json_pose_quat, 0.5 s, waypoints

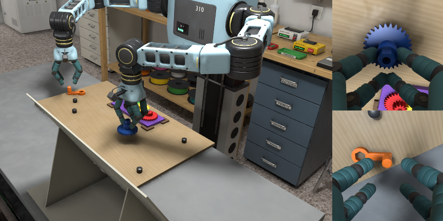R 475 -292 74, 0 0 -100, 89 -46 0, 31, tips 19 -24 131, 19 24 131, -19 24 131, -19 -24 131. L 473 98 72, 0 0 -100, 17 -99 0, 18, tips 19 16 130, 19 -18 131, -19 -6 131, -19 5 131. Base. Camera 1020 806 608, -61 -62 -49, -73 68 4
{"right": {"position": [0.475, -0.292, 0.074], "rotation": [0.001, 0.855, 0.518, -0.002], "gripper": 0.031, "thumb": [0.019, -0.024, 0.131], "index": [0.019, 0.024, 0.131], "middle": [-0.019, 0.024, 0.131], "ring": [-0.019, -0.024, 0.131]}, "left": {"position": [0.473, 0.098, 0.072], "rotation": [0.000, -0.996, -0.084, 0.000], "gripper": 0.018, "thumb": [0.019, 0.016, 0.130], "index": [0.019, -0.018, 0.131], "middle": [-0.019, -0.006, 0.131], "ring": [-0.019, 0.005, 0.131]}, "base": [0.000, 0.000, 0.000]}

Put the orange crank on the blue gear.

{"right": {"position": [0.475, -0.293, 0.074], "thumb": [0.019, -0.023, 0.132], "middle": [-0.019, 0.023, 0.131], "ring": [-0.019, -0.023, 0.132]}, "left": {"position": [0.359, -0.075, 0.147], "rotation": [0.000, -0.960, -0.279, 0.000], "gripper": 0.003, "thumb": [0.019, 0.008, 0.127], "index": [0.019, -0.005, 0.125], "middle": [-0.019, 0.010, 0.123], "ring": [-0.019, -0.011, 0.123]}}
